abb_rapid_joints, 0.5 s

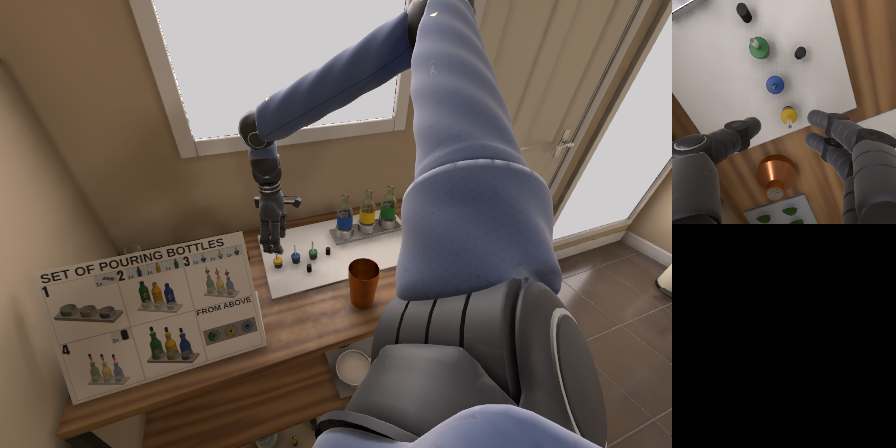R joints -40 121 18 109 -59 14 12, 642 -579 116, -1 -1 -100, -44 90 0, 55, tips 0 -40 177, 15 38 178, -15 38 178. Torso joints 753. Base. Head -57 36. Camera 104 -82 704, 44 -67 -59, -84 -54 0
MoveAbsJ [-39.7,121.3,17.7,109.3,-58.5,13.8,12.4], vmax, fine, tool0;
g_MoveTo 55.1;
Set_thumb [0.0,-39.7,176.6];
Set_index [15.2,37.7,178.3];
Set_middle [-15.2,38.1,177.8];
Set_torso [752.9];
Set_base [0.0,0.0,0.0];
Set_head [-57.0,36.1];

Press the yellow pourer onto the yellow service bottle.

MoveAbsJ [-41.0,121.8,18.5,109.4,-57.6,13.6,14.3], vmax, fine, tool0;
g_MoveTo 53.8;
Set_thumb [0.0,-37.7,176.7];
Set_index [15.2,35.3,178.2];
Set_middle [-15.2,36.2,177.8];
Set_head [-56.8,36.0];
